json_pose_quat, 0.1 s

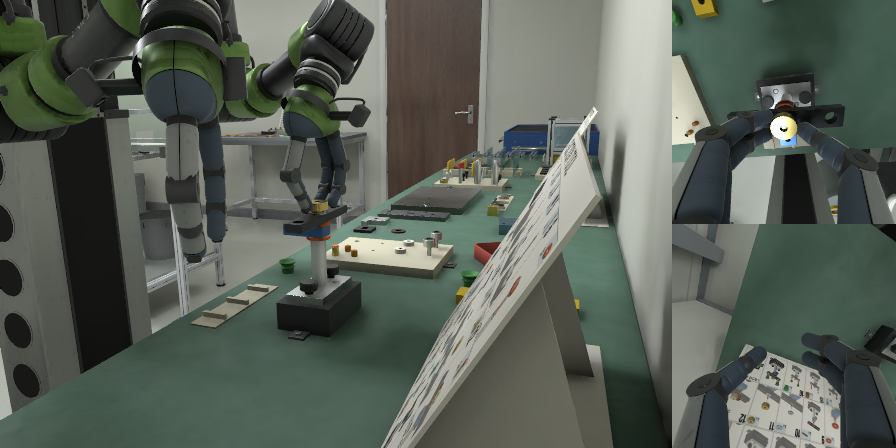R 442 -348 212, 0 0 -100, -50 87 0, 38, tips 0 -28 145, 12 27 147, -12 27 147. L 392 -17 176, 0 4 -100, -23 -97 -4, 26, tips 0 23 144, 12 -21 146, -12 -20 146. Base. Camera 711 -693 313, -39 89 -23, 92 39 -3
{"right": {"position": [0.442, -0.348, 0.212], "rotation": [0.001, -0.259, 0.966, 0.001], "gripper": 0.038, "thumb": [0.000, -0.028, 0.145], "index": [0.012, 0.027, 0.147], "middle": [-0.012, 0.027, 0.147]}, "left": {"position": [0.392, -0.017, 0.176], "rotation": [0.021, -0.993, 0.118, 0.001], "gripper": 0.026, "thumb": [0.000, 0.023, 0.144], "index": [0.012, -0.021, 0.146], "middle": [-0.012, -0.020, 0.146]}, "base": [0.000, 0.000, 0.000]}

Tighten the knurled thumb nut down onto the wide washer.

{"right": {"thumb": [0.000, -0.028, 0.146], "index": [0.012, 0.027, 0.146]}, "left": {"position": [0.391, -0.017, 0.177], "rotation": [0.021, -0.975, -0.220, 0.004], "gripper": 0.037, "thumb": [0.000, 0.029, 0.145], "index": [0.012, -0.026, 0.146], "middle": [-0.012, -0.025, 0.146]}}
